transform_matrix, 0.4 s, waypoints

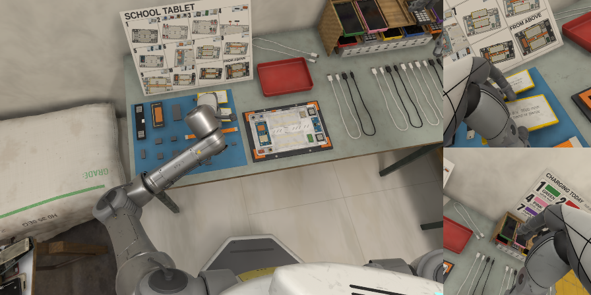R 592 -324 465, 0 0 -100, 100 0 0, 104, tips 9 -10 133, 25 112 135, 7 113 135, -11 113 131. L 644 126 34, 5 -24 -97, -99 -12 -2, 28, tips 15 -20 123, 17 -80 123, 7 -48 68, -11 -47 60. Base. Camera 159 132 956, 36 -1 -93, -6 -100 -1
right matrix: 0.001 1.000 -0.002 0.592 1.000 -0.001 0.001 -0.324 0.001 -0.002 -1.000 0.465; gripper: 0.104; thumb: 0.009 -0.010 0.133; index: 0.025 0.112 0.135; middle: 0.007 0.113 0.135; ring: -0.011 0.113 0.131
left matrix: 0.109 -0.993 0.052 0.644 -0.964 -0.118 -0.239 0.126 0.243 -0.024 -0.970 0.034; gripper: 0.028; thumb: 0.015 -0.020 0.123; index: 0.017 -0.080 0.123; middle: 0.007 -0.048 0.068; ring: -0.011 -0.047 0.060
base: 0.000 0.000 0.000

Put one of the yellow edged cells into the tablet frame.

left matrix: 0.123 -0.990 0.063 0.599 -0.956 -0.135 -0.262 0.018 0.268 -0.028 -0.963 0.049; gripper: 0.016; thumb: 0.014 -0.027 0.121; index: 0.018 -0.072 0.121
